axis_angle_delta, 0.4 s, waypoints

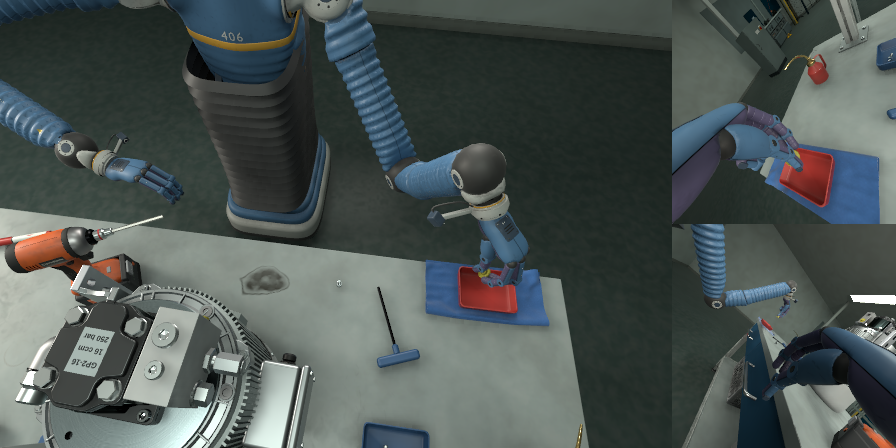R 510 -100 42, 13 60 -79, 17 77 61, 30, tips 15 19 144, 23 64 142, 6 64 142, -10 65 137. L 662 653 147, 13 6 -99, -67 -73 -14, 14, tips 14 -26 144, 24 -53 141, 6 -58 142, -9 -32 65. Camera 955 380 837, -46 -5 -88, -13 99 1

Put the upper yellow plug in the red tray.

right position: 0.0 0.0 0.0; gripper: 3.0; thumb: 0.0 -0.1 0.0; index: 0.0 0.0 0.0; middle: 0.0 0.1 0.1; ring: 0.0 0.0 0.0
left position: -0.9 3.9 -6.2; rotation: -0.22 0.91 -0.36 6.3; gripper: 1.0; thumb: 0.0 -0.2 0.0; index: 0.0 0.0 0.0; middle: 0.0 0.3 -0.1; ring: 0.0 0.0 0.0
